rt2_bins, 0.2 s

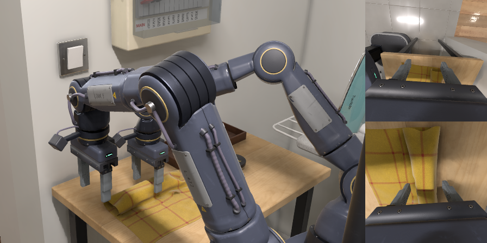R 519 52 44, 0 0 -100, 100 0 0, 75. L 457 252 135, 0 0 -100, 100 -1 0, 70. Base. Camera -320 760 722, 65 -64 -42, -69 -72 4

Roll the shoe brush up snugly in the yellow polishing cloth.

0 128 129 121 128 128 128 82 128 128 128 128 128 128 93 128 128 128
